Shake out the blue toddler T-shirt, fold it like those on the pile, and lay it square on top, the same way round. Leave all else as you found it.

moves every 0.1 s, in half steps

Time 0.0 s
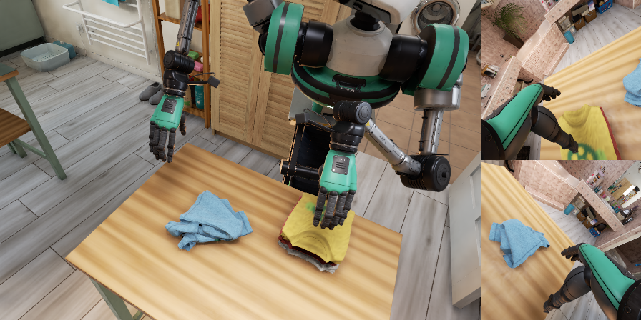C544 R462641409500600500476500403096t515488623i521606624m504606625r487607622l472604602e489528480 L555638360500600500524500597096t515512623i521394624m504394625r487393622l472396602e632637387

hold
B500497498
B498491493
B496481486
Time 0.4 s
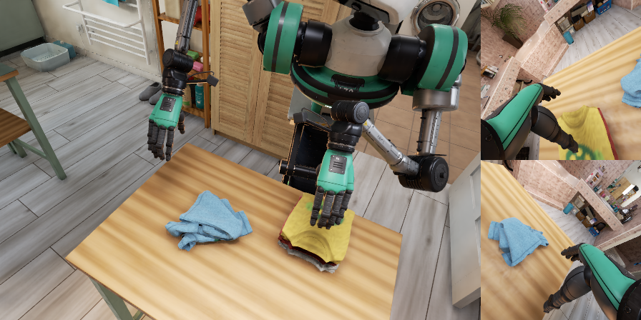C544 R460641411500600500475500403096t515488623i521606624m504606625r487607622l472604602e487528482 L553639360500600500525500597096t515512623i521394624m504394625r487393622l472396602e630637387

B494472479
B493464473
B492458469
B491454466
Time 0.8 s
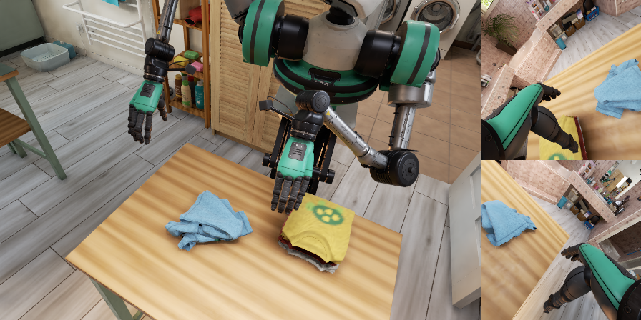C544 R442641429500600500467500406096t515488623i521606624m504606625r487607622l472604602e476528495 L530638371500600500533500594096t515512623i521394624m504394625r487393622l472396602e612638390

B490452464
B490453464
B491455466
B492459469
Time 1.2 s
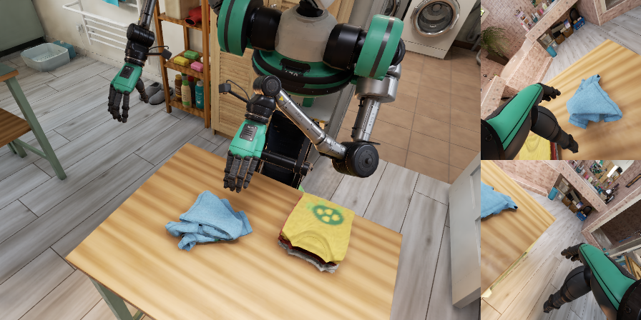C544 R422642453500600500458500409096t515488623i521606624m504606625r487607622l472604602e463528515 L503638386500600500542500591096t515512623i521394624m504394625r487393622l472396602e587637397

B493465474
B495473480
B497482487
hold
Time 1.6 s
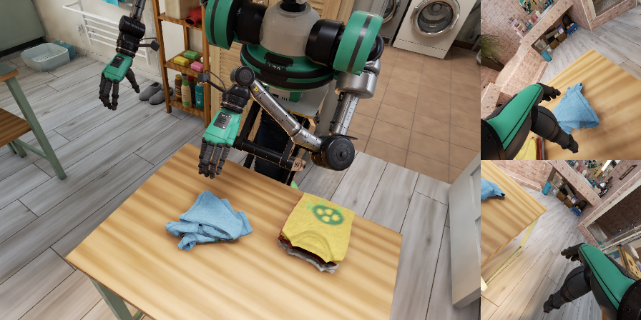C544 R412642466500600500453500412096t515488623i521606624m504606625r487607622l472604602e455528527 L490638395500600500547500588096t515512623i521394624m504394625r487393622l472396602e572637402

hold
hold
hold
hold
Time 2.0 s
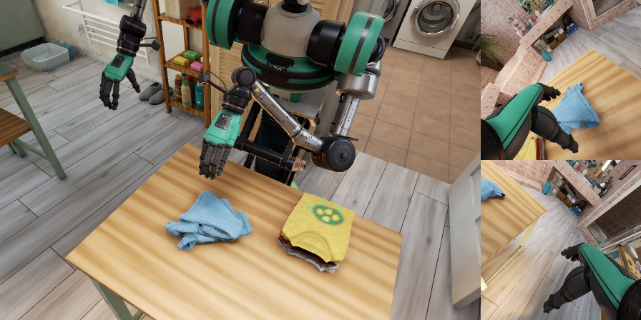C544 R413641465500600500453500412096t515488623i521606624m504606625r487607622l472604602e455528528 L491638394500600500547500588096t515512623i521394624m504394625r487393622l472396602e572637402

hold
hold
hold
hold
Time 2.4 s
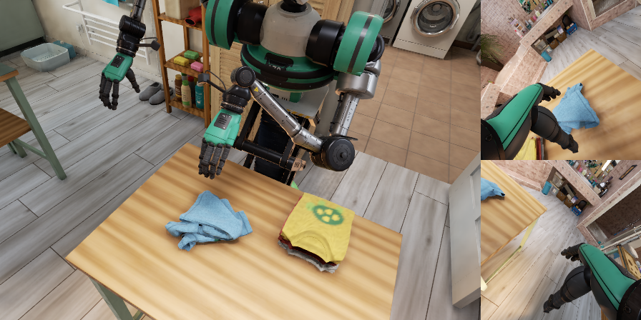C544 R413641465500600500453500412096t515488623i521606624m504606625r487607622l472604602e455528528 L491638394500600500547500588096t515512623i521394624m504394625r487393622l472396602e572637403

Lr500502500
Li501500500m501500500r500520501l501508504
Li502500500r501552487l503537506
Lm502500500r502563458l507561486
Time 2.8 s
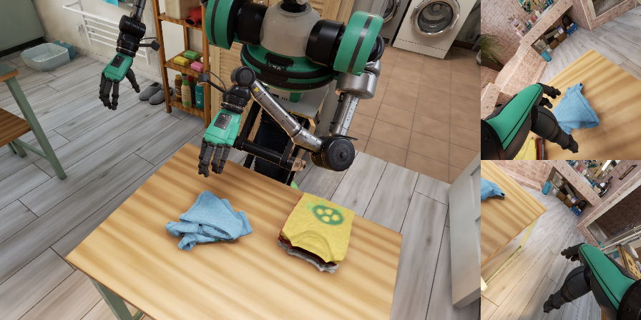C544 R413641465500600500453500412096t515488623i521606624m504606625r487607622l472604602e455528528 L491638394500600500547500588096t515512623i522395624m505394625r488430617l473418609e572637403

Li502500500r502544447l507556457
Lr502516459l505528452
Lr501502485l501504470
Lr500500498l500499493
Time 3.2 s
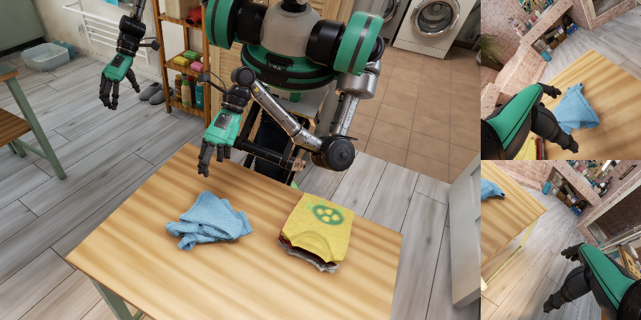C544 R413641465500600500453500412096t515488623i521606624m504606625r487607622l472604602e455528528 L491638394500600500547500589096t515512623i524395624m506394625r490460569l479461561e572637403

L502504501t500498501i500506501m500503500r500500497l500500498
L505524507499500502500t500495501m500505500e522498490
L509548511496500502500t500493501i500507501m500507500l500500498e539502489
L512562513495500503500t500493501i500505500m500511500e545512500
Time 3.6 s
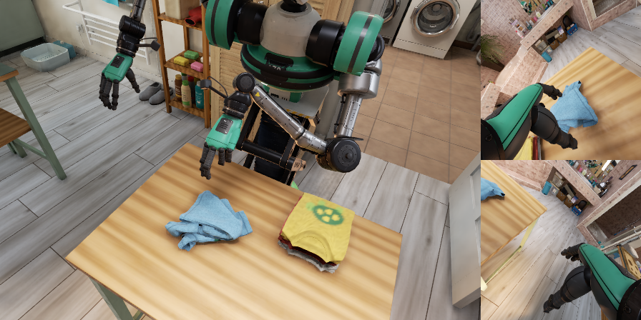C544 R412641465500600500453500412096t515488623i521606624m504606625r487607622l472604602e455528528 L492645396499600498547502588091t515506624i524402626m506400625r490460566l479461560e576637401

L512566516495500503500t500492500i500507500m500512500
L514566517495500503500t500488500i500511500m500512500
L512564516495500503500t500488500i500511500m500512500
L511562515t500488500i500511500m500512500
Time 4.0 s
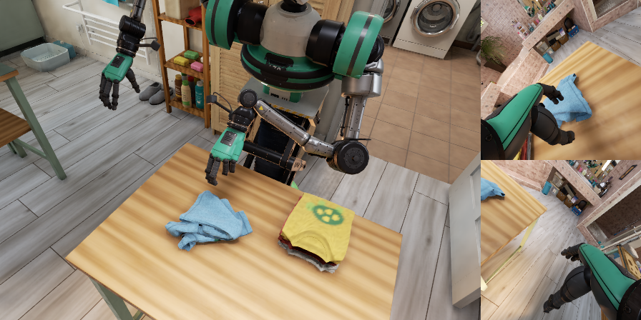C544 R413641465500600500453500412096t515488623i521606624m504606625r487607622l472604602e455528528 L494658399497600494546507588064t515494624i524414626m506415625r490460566l479461560e584642404

L512562513496500505500t500488500i500511500m500512500
L514564515495500503500t500489500i500512500m500512500
L515562516495500503500t500490500i500511500m500505500e534510513
L511540512t500492500i500506500m500505500
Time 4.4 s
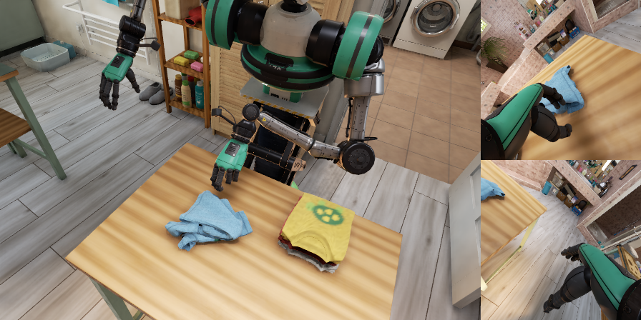C544 R413641465500600500453500412096t515488623i521606624m504606625r487607622l472604602e455528528 L497671402495599491546510588038t515481624i524428626m506427625r490460566l479461560e592645408

Lt500497500i500503500
Lt500497500
Lt500495499i500504499m500503499r500500499l500500499
Lt500499500i500501500m500501500r500499500l500499500
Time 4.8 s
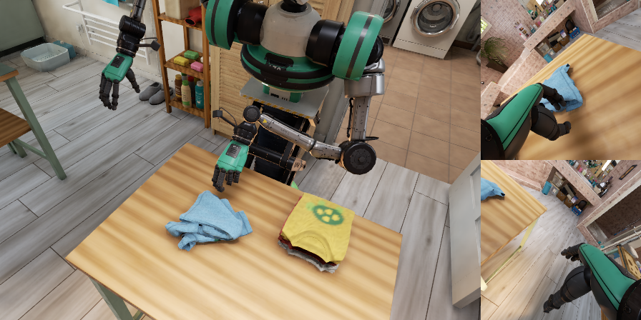C544 R412641465500600500453500412096t515488623i521606624m504606625r487607622l472604602e455528528 L497672402495599491546510588030t515476624i524431625m506430625r490460566l479461559e593645408

Lr500499500
L497508500t500501500r500500501
L493524502i500499500
L492534503l500501500
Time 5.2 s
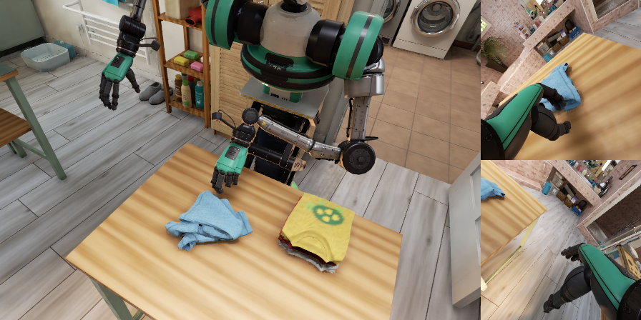C544 R413641465500600500453500412096t515488623i521606624m504606625r487607622l472604602e455528528 L496675402495599491546510588031t515477624i524430626m506430625r490460567l479460560e593645409

L495536503r500500499
L494528498
L491516486
L487506478
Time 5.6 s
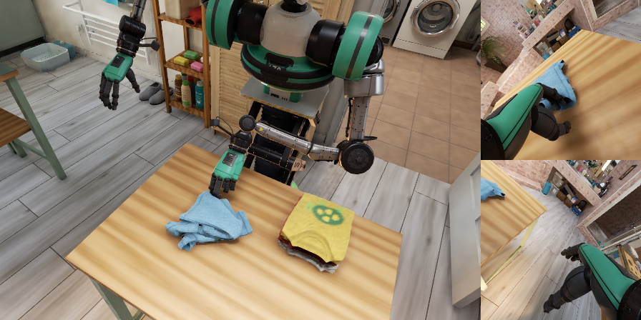C544 R413641465500600500453500412096t515488623i521606624m504606625r487607622l472604602e455528528 L495680401495599491546510588032t515476624i524430625m506430625r490460566l478461560e592646410

L486504477
L489506482
L495506490
L500506497
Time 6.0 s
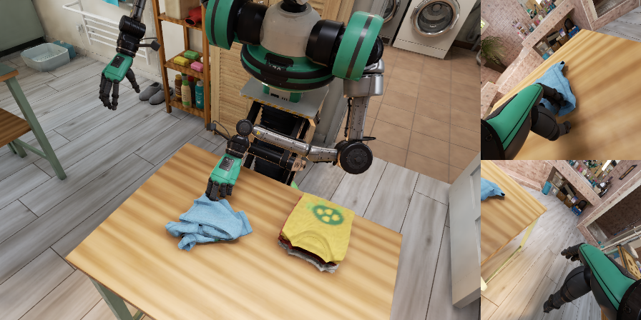C544 R412641465500600500453500412096t515488623i521606624m504606625r487607622l472604602e455528528 L493681398495599491546510588031t515476624i524430625m506430625r490460566l478461560e591646409

L500508500
L500508500
hold
hold
L501506498503500497500t500501501
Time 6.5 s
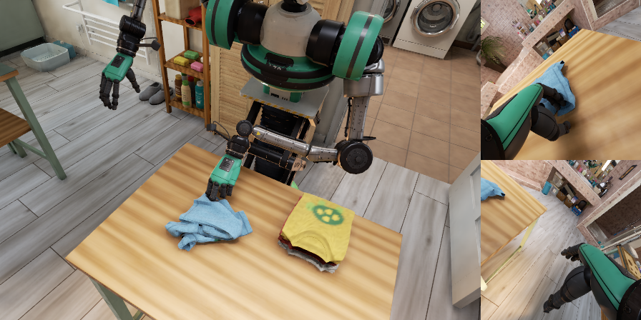C544 R413641465500600500453500412096t515488623i521606624m504606625r487607622l472604602e455528528 L493682398495599491546510588031t515476624i524430625m506430625r490460566l478461560e591646410

L500506497507500495500e495496493
L500506497508500497500e494494492
L500506497508500497500
hold
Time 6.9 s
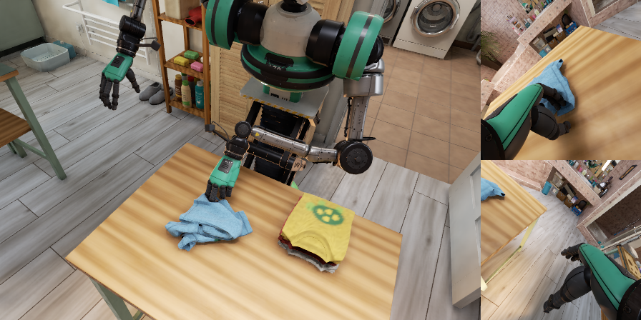C544 R413641465500600500453500412096t515488623i521606624m504606625r487607622l472604602e455528528 L493682398497600497546504588031t515476624i524430625m506430625r490460566l478461560e590645408

L500504500
Lm501499500
Lt500497500i500501500m500501500
L502506501t501491498i500504499m500504499r500500499l501499499
Lt502482495i499509498m500508497r500500497l501500497
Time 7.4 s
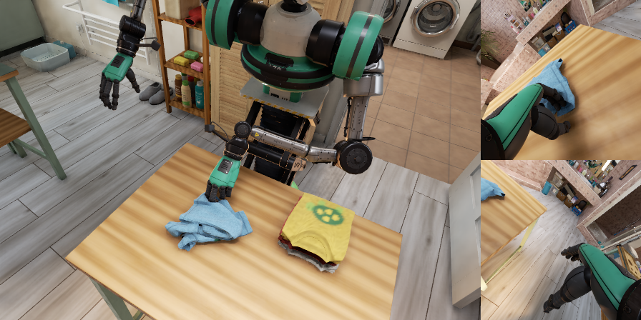C544 R413641465500600500453500412096t515488623i521606624m504606625r487607622l472604602e455528528 L493682398497600497547504588026t515474624i524432625m506432625r490460565l479461559e590645408

L502506501t503469489i498515496m500514495l501500497
Lt503471488i498515496m499514495r500500497l501500497
Lt502484494i499510498m499509498r500500497l501500497
Lt500500502i500503500m500502501
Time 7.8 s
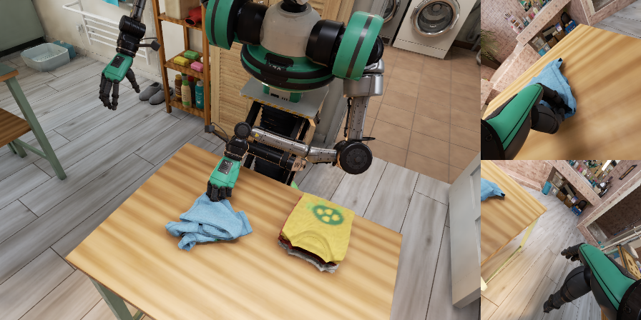C544 R413641465500600500453500412096t515488623i521606624m504606625r487607622l472604602e455528528 L493682398497600497546504588000t517449616i523442623m505445621r490460561l479461555e590645408

Lt500507504i500501500m501498502r500500497l500500498
L502502501t499509505i500501501m501497503r500500497l500500498
Lm500498502l500500498
Lt499507503i500499501m500498501r500499498l500499498
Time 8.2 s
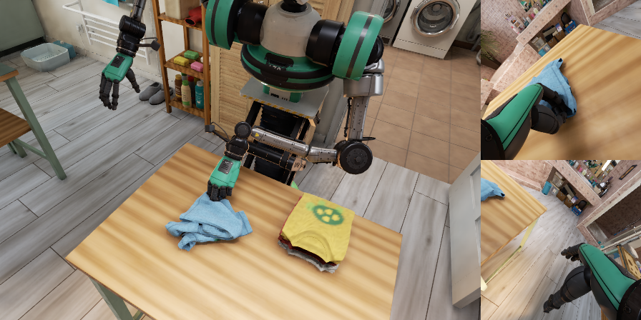C544 R413641465500600500453500412096t515488623i521606624m504606625r487607622l472604602e455528528 L493682398497600497546504588000t516457621i523443624m506443623r491460558l479461553e590645408

Lt500501501i500501500m500501500l500499499
L502502501t500497499i500503499m500502499
Lt501492498i500505499m500504499r499498499l500499500
Lt502482492i499509496m499509496
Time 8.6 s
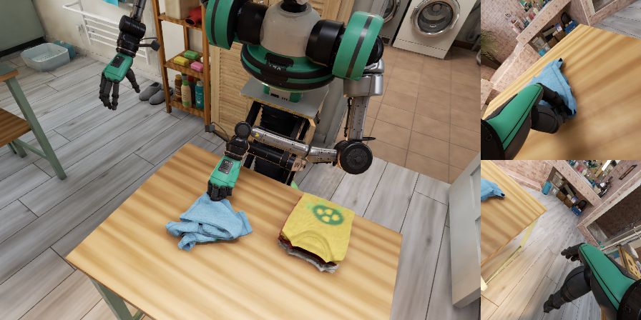C544 R413641465500600500453500412096t515488623i521606624m504606625r487607622l472604602e455528528 L493682398497600497546504588000t516455621i523445624m506445623r490458557l479459552e590645408

L502502501t504474485i498514494m499513493
Lt504472482i497516493m499515492l500499499
L502500501t505475484i497516493r500499499
hold
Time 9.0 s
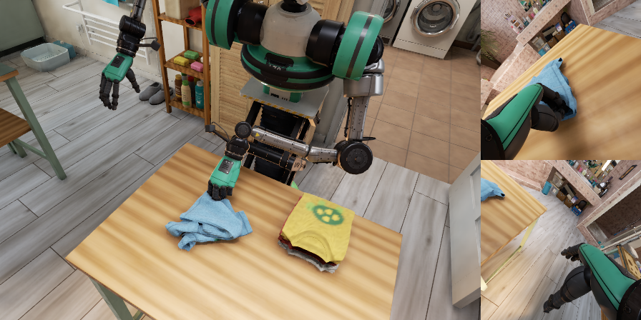C544 R413641465500600500453500412096t515488623i521606624m504606625r487607622l472604602e455528528 L493682398497600497546504588000t517445617i526449623m505453620r490457557l478458551e590645409

L502500501t505475484i495517492m500512494
Lt503484490i494510496
hold
Li496511495m500505498
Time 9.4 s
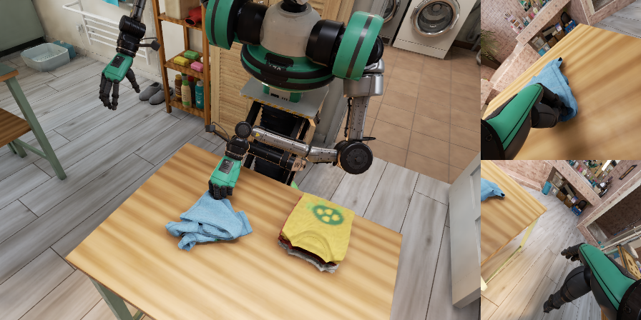C544 R413641465500600500453500412096t515488623i521606624m504606625r487607622l472604602e455528528 L493682398498600497546504588000t515436613i522453622m505459617r490457556l478458551e591645409

Li498513493
hold
Lt504487490
L500498500m500505498
L500490503496500502500
L502482504492500503500
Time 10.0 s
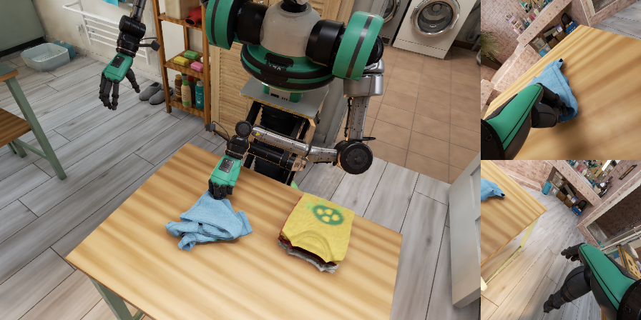C544 R413641465500600500453500412096t515488623i521606624m504606625r487607622l472604602e455528528 L493681399497600495547506588000t516436613i522453622m505461616r490457556l478458551e591645409

L503478505492500503500
L503480505492500503500t504488492i497512494m500502499
L503484505t502500500i499505498m500496502r500501502l500501501
L505490507t500517508i501495502m501487506r500502506l501502506
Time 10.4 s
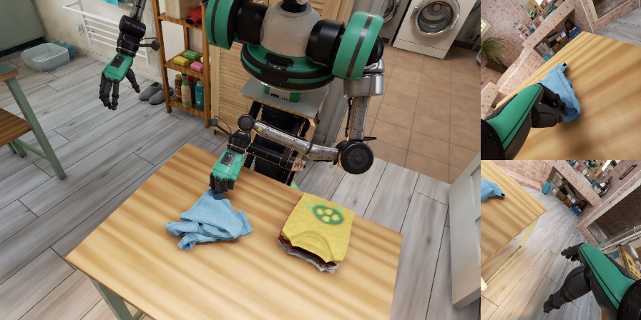C544 R413641465500600500453500412096t515488623i521606624m504606625r487607622l472604602e455528528 L494678399495599491546511588000t516436613i523452622m505461617r490458557l478459552e591645409

L505494507t499534511i502484503m501476508r500502508l501502507
L505494507t499529511i501491503m501482509
L505494507t498533511i500486503m501477509r500501505l500501504
L503492508t499529511i500490503m501482508r500500502l500500502
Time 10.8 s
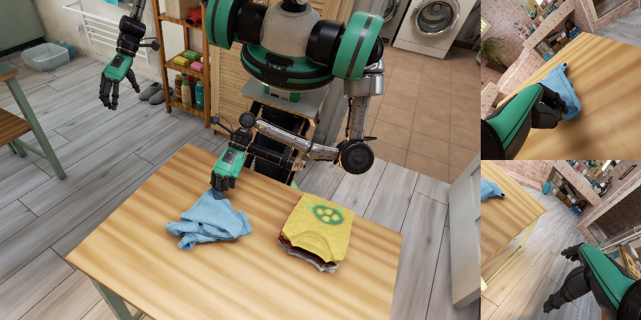C544 R413641465500600500453500412096t515488623i521606624m504606625r487607622l472604602e455528528 L495676401495599491546511588000t516438613i523449623m505457617r490460565l479461559e592646409

L503490508t499535511i501485502m501477508l500500501
L503490508t499538512i501481503m501471509
Lt499542512i501476504m501472509
Lt499543511i501477504
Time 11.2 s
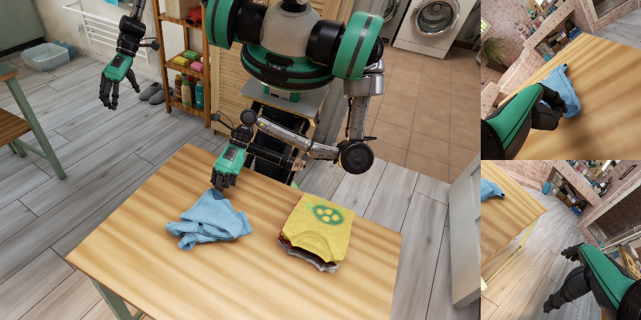C544 R413641465500600500453500412096t515488623i521606624m504606625r487607622l472604602e455528528 L495675402495599491546511588000t515452619i524439624m505439623r490459566l478461559e592646409

Lt499541511i502478504m501478506
Lt500517502i499492500m501489501
hold
Lm500497500
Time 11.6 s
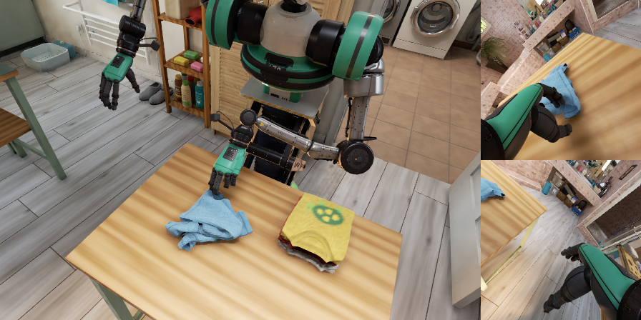C544 R413641465500600500453500412096t515488623i521606624m504606625r487607622l472604602e455528528 L495675402495599491546511588044t515483625i524424625m506423625r490459566l478461559e592646409

Li500499500
hold
L499504502t500499500i500501500m500501500
L499514504503500500500
L502524507t500497499
